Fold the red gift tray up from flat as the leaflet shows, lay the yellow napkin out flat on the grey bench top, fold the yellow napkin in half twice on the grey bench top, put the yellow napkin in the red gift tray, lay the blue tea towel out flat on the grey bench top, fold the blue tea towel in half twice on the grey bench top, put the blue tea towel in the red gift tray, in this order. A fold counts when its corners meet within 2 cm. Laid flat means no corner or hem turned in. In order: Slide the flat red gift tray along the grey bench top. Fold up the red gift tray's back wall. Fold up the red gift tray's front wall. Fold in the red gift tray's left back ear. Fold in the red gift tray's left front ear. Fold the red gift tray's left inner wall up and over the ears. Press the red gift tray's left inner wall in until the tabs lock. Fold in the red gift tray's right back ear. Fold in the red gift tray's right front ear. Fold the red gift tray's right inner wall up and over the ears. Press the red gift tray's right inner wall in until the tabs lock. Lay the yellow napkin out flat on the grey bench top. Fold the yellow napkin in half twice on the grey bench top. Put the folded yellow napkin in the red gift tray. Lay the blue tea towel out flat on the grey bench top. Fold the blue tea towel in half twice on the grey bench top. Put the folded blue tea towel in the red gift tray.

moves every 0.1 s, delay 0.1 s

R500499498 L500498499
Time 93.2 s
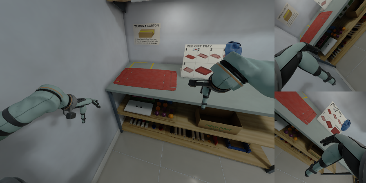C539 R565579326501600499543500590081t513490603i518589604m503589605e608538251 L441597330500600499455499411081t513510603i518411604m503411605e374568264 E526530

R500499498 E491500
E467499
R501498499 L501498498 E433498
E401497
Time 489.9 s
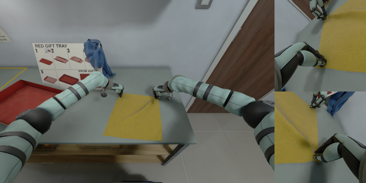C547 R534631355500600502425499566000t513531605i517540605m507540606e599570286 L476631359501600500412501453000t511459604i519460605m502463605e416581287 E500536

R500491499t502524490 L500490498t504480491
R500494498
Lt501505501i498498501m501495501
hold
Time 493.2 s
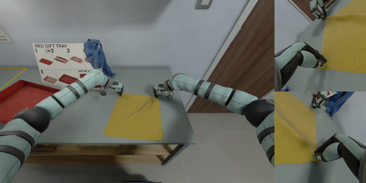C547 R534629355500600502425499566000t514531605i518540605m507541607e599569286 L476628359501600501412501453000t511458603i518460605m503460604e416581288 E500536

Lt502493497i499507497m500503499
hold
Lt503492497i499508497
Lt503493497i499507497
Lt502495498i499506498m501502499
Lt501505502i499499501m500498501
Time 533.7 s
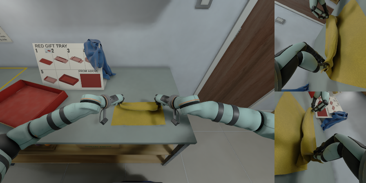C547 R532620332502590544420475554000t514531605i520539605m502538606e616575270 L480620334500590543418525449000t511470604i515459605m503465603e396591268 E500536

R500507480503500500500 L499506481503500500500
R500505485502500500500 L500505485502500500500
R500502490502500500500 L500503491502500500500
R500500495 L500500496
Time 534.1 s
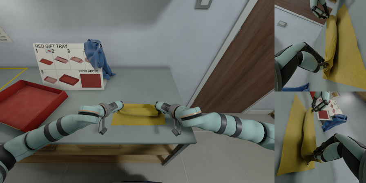C547 R532622326502588548420473553000t514531605i520539605m502538606e618579265 L480623328500588547418527450000t511470604i515459605m503465603e394595262 E500536

hold
hold
hold
R500494504499500500500 L500496503499500500500
R500489509498500500500 L500492508498500500500
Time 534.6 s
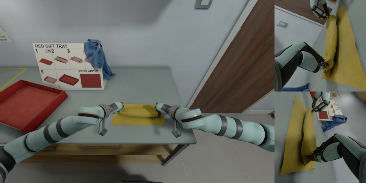C547 R532622327502588547420473553000t514531605i520539605m502538606e618579266 L480622329500589546418527449000t511470604i515459605m503465603e395595263 E500536

R501484515497500500500 L500489514497500501500
R502481520496500500500 L500486519496500501500
R502481523496500500500 L500486522495500500500
R501482524496500500500 L500487522496500500500
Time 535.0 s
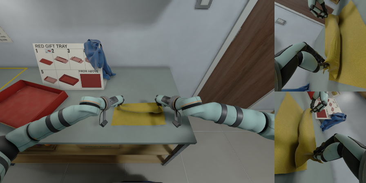C547 R533616334502590543420476554000t514531605i520539605m502538606e617573270 L480618335500591542418523448000t511470604i515459605m503465603e396590268 E500536

R500486525496500500500 L500488522496500500500
R500490527496500500500 L501490523496500500500
R501492528496500500500 L500493524496500500500
R500493528496500500500 L500496524496500500500
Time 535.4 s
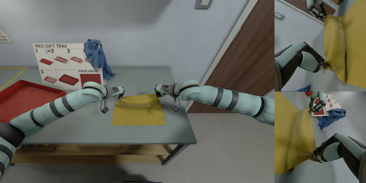C547 R533611347502593536420480556000t514531605i520539605m502538606e612563278 L480614347500594534418519446000t511470604i515459605m503465603e400582278 E500536

R500497527497500500500 L501499523
R500502527498500500500 L500501522498500500500
R500506527 L500505522
R499509527499501499500 L500507522499500500500
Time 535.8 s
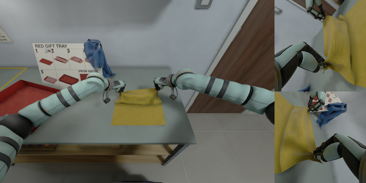C547 R533612359501595532419482556000t514531605i520539605m502538606e605562284 L481616357500595531418517446000t511470604i515459605m503465603e406580283 E500536

R500512526498501499500 L500508523499500500500
R500512525499500500500 L500509523499500500500
R501512525499500500500 L501509522499500500500
R501513524 L500508521
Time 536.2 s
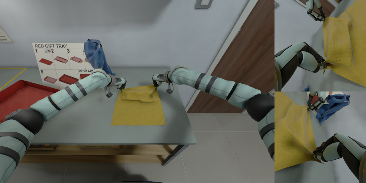C547 R533617370502596529420484557000t514531605i520539605m502538606e598564288 L481619366500596528418516445000t511470604i515459605m503465603e412580286 E500536

R501511519 L500506517500500501500
R500507512500500500500 L499504512499500501500
R500503505 L499501505
L500499500
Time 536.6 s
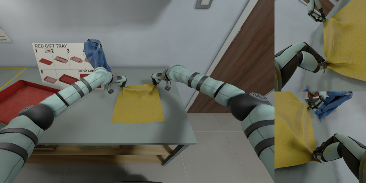C547 R533621378501596528419484557000t514531605i520539605m502538606e589568291 L481622373500596526418515445000t511470604i515458605m503465603e419579290 E500536

L500499498501500500500
hold
hold
hold
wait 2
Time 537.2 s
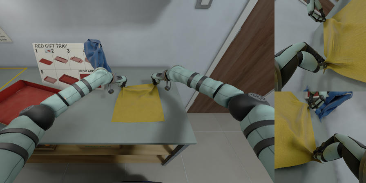C547 R533621378501596528419484557000t514531605i520539605m502538606e589568291 L481623373500596527418516445000t511470604i515458605m503465603e419579290 E500536

R500497494 L499497494
R500496489 L499497489501500500500
R500495482502500500500 L500497483502500500500
R500495477503501500500 L499497479503500500500
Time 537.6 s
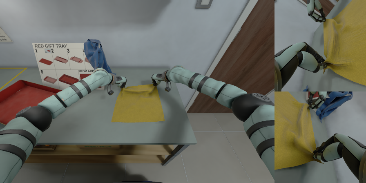C547 R533621375501596529420484557000t514531605i520539605m502538606e591567291 L481622371500596528418516445000t512470604i515458605m503465603e417580288 E500536

R500495474502500500500e519493492 L499497477
R500496474502500500500 L499498477502500500500
R500497475502500500500 L499498478503500500500
R500498475503500500500 L500498478503500500500
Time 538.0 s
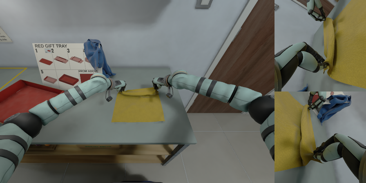C547 R533619365502594533420482557000t514531605i520539605m502538606e600565287 L481622362500595532418519446000t511470604i515458605m503465603e410582284 E500536

R500499474503500500500 L500499478503501500500
R500500474503500500500 L500500478503501500500
R499499474504500500500 L500500478503500500500
R499500474504500500500 L500500478503500500500
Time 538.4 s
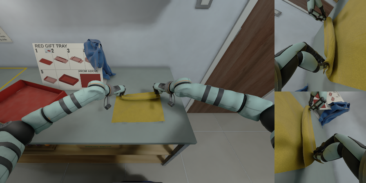C547 R533620354502592538420479556000t514531605i520539605m502538606e607568281 L481622352500593537418521447000t512470604i515458605m503465603e404586279 E500536

R500502475503500500500 L500500479503500500500
R501503475503500500500 L499501479503500500500
R500503475503500500500 L499503478503500500500
R500504475503500500500 L500504478503500500500
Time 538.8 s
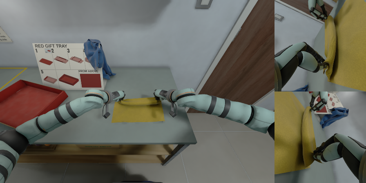C547 R533621344502590543420476555000t514531605i520539605m502538606e612573275 L480623344500591542418524448000t512470604i515458605m503465603e400590273 E500536

R500504476503500500500 L500503478503500500500
R500504477502500500500 L499503480503500500500
R500504481502500500500 L499503484
R499503487 L499502488501500500500
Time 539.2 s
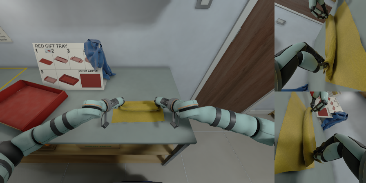C547 R533623333502588547420473553000t514531605i520539605m502538606e616580267 L480625334501589546418527449000t512470604i515458605m503465603e397596265 E500536

R499501493501500500500 L499500493
hold
hold
hold
hold
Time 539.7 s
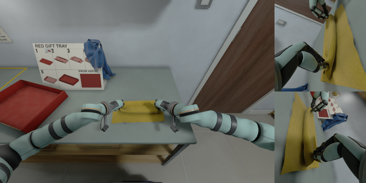C547 R532624332502588548420473553000t514531605i520539605m502538606e616581266 L480625333500589546418527449000t512470604i515458605m503465603e397596263 E500536

R500499496 L500499496501500500500
R500500492501500500500 L500499491
R501501488502500500500 L499500487502500500500
R500501486503500499500 L499502484503500500500
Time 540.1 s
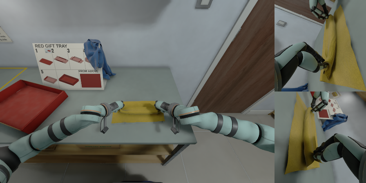C547 R532624330502587549420472553000t514531605i520539605m502538606e617582265 L480625330500588547418527450000t512470604i515458605m503465603e396597262 E500536

R499503486503500499500 L500503482e496505489
R499506487502500500500 L500503483502500500500
R500506491e501505495 L500503488
R500504493501500500500 L500503492501501501500
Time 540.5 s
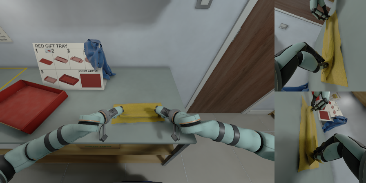C547 R532627324502586551419471552000t514531605i520539605m502538606e617586261 L480627324501586550418529451000t512470604i515458605m503465603e395600257 E500536

L500501496
L500499498500500500500
hold
R500499499
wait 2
R500499500
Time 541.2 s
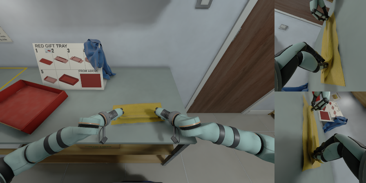C547 R532628323502585552419471551000t514531605i520539605m502538606e618587260 L480628323500586551418529451000t512470604i515458605m503465603e395601255 E500536

hold
hold
hold
R501499501 L500498501
R501498504 L500498503501500500500
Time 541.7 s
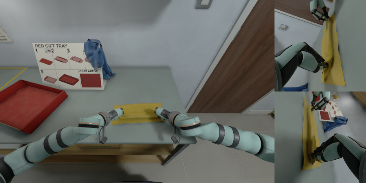C547 R532628324502585552419471552000t514531605i520539605m502538606e618586260 L480628323500586551418529451000t512470604i515458605m503465603e395601255 E500536

R500498507501500500500 L499498506
R499497510 L499497508501500500500
R499496511501500501500 L499496510
R500496511 L499497510501500500500
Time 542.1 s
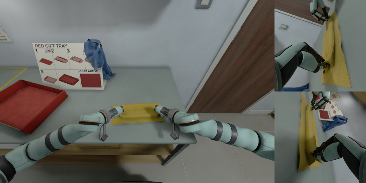C547 R532627327502585553419470551000t514531605i520539605m502538606e617586262 L480627326501585552418530452000t512470604i515458605m503465603e395600256 E500536

R501497508501500500500 L500497508
R500497505 L500497505501500500500
L499498502
hold
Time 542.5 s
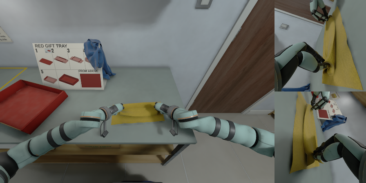C547 R532627331502585553419470551000t514531605i520539605m502538606e616585263 L480627330501585553418530452000t511470604i515458605m503465603e396599259 E500536

hold
R501495502 L500495501
R501492505499500500500 L500492504499500501500
R500488509498500500500 L499488507498500501500
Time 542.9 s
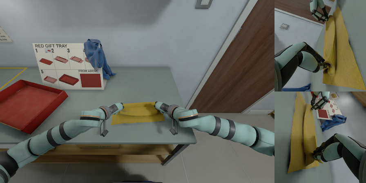C547 R532625332502585553419470551000t514531605i520539605m502538606e616584265 L480625331500585552418530452000t511470604i515458605m503465603e396598260 E500536

R499484512497501500500 L499484509497500500500
R499481512497501500500 L499483510497500500500
R499481512497500500500 L498483510497500500500
R499482512497500500500 L498483509497500500500
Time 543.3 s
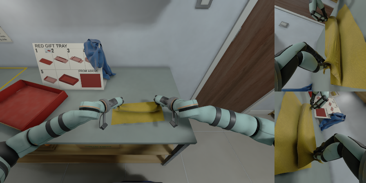C547 R532618338502587549420472553000t514531605i520539605m502538606e615577270 L479619335500588548418528450000t511470604i515458605m503465603e395592266 E500536

R499482511497500500500 L498483509497500500500
R499482511498500500500 L498483510497500500500
R499483512498500500500e496481512 L499484512497500500500
R500484513497500500500 L499486513497500500500
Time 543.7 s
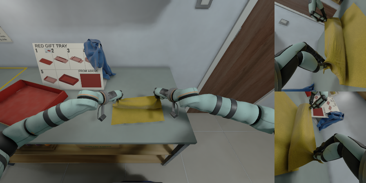C547 R531611343502589545420474554000t514531605i520539605m502538606e613569275 L479612340500590544418525449000t511470604i515458605m503465603e396586272 E500536

R500485514496500500500 L499489514496500500500
R500488516496500500500 L499492515496500500500
R500493517496500500500 L499496514496500500500
R500499516 L500501513
